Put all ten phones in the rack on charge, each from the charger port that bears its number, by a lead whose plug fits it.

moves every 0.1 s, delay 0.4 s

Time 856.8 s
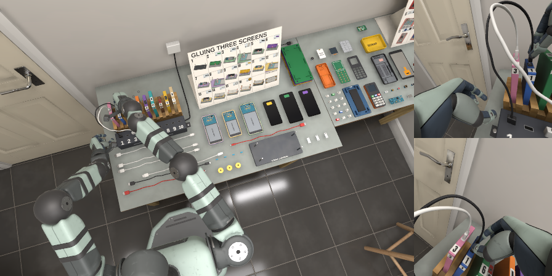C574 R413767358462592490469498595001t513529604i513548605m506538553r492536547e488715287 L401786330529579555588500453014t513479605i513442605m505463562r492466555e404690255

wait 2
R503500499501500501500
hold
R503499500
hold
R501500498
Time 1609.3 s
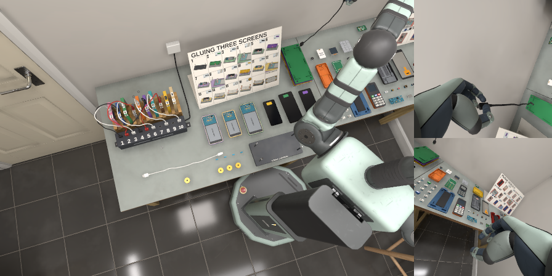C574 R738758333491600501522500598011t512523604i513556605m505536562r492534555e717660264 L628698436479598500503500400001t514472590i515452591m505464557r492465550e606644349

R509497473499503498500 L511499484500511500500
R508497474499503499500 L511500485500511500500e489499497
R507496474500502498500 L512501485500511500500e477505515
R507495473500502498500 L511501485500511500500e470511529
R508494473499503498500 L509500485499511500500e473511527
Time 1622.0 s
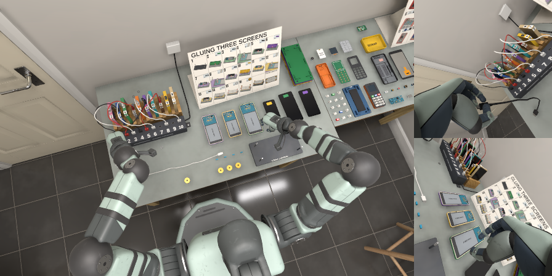C574 R569774341499600500433500574011t512523604i513556605m505536562r492534555e605673280 L432734308477597490544501410001t515471590i515452591m505464557r492465550e442665228

L522519505500503501500
L522519504500503501500
L522519504499503501500
L522520505499503501500e512507522
L522520506500503501500
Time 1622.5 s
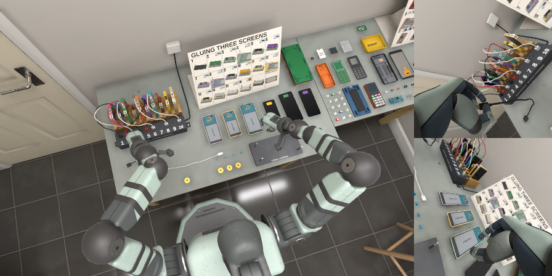C574 R569774341499600500433500574011t512523604i513556605m505536562r492534555e605673280 L446745312474596490539501408001t515471590i515452591m505464557r492465550e449666238

L522520505500503501500
L521521505500503501500
L521522505500503501500
L521523505500503501500
L521523505500503501500
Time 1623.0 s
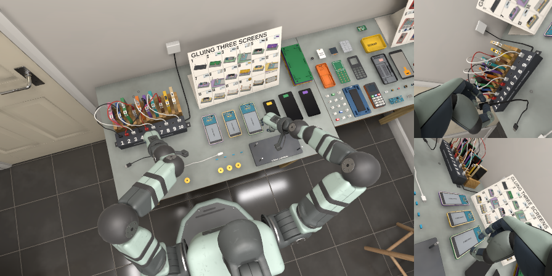C574 R569774341499600500433500574011t512523604i513556605m505536562r492534555e605673280 L456754315472595490534500406001t515471590i515452591m505464557r492465550e454668247

L520522506500503501500
L519522506
L519522505500502501500
L519522505500503501500
L519522504500503501500
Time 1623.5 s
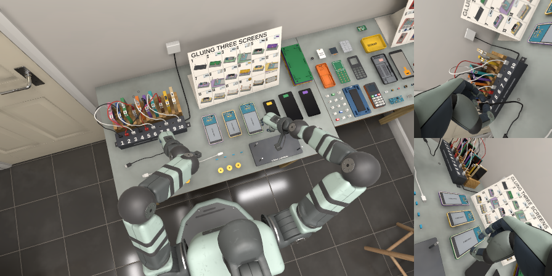C574 R569774341499600500433500574011t512523604i513556605m505536562r492534555e605673280 L469767319469595491529500404001t515471590i515452591m505464557r492465550e466674260

L519522504500503501500
L520522503500503501500e515520516
L520522504500503501500e509524519
L520522504500503501500e504529521
L520522504500503501500e502532520
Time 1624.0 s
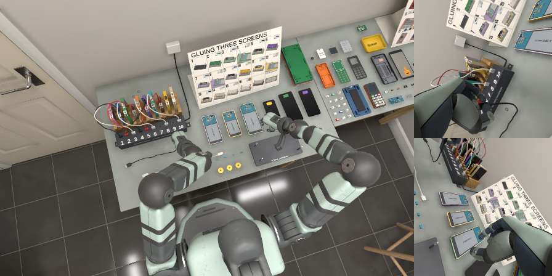C574 R569774341499600500433500574011t512523604i513556605m505536562r492534555e605673280 L479779323467594492524500403001t515471590i515452591m505464557r492465550e476682268

L520522504e503533517
L519522504500502501500
L518523504500503501500t500499500i500501500e511529512
L515523503500503501500t500500501i500500501m500500505r500501505e507529511
L511522502t499497501i500503501
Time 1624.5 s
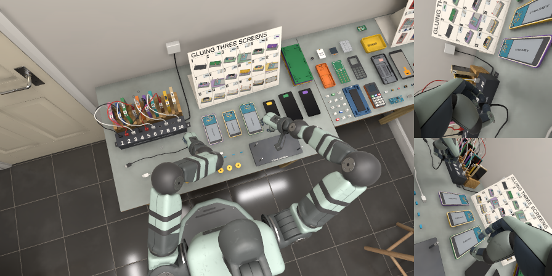C574 R569774341499600500433500574011t512523604i513556605m505536562r492534555e605673280 L489790325465593493519500402000t515471590i516453591m505464557r492465550e479697278

L508517501500501501500t499496501i500504501
L506512501t500496500
L502506500500501500500t500496500
Lt500500499i500501499
Lt501498498i501503498m500500499r500500499
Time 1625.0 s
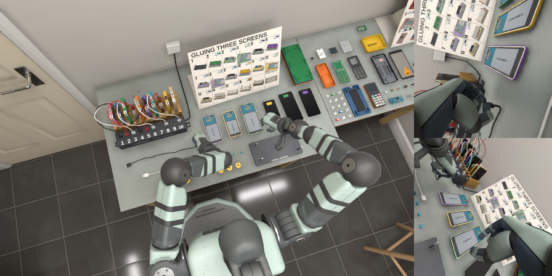C574 R569774341499600500433500574011t512523604i513556605m505536562r492534555e604673280 L497801328463593494516500401000t515469590i516454591m505464561r492466554e482708282

R499499499 Lt501497498i501504498m500500497r500500497
L499499499m500500498
L501493499t500498499i500501499r500500499
L502485499t500499500i499498500m500500502r500500502
L502479499t500504501i499493501
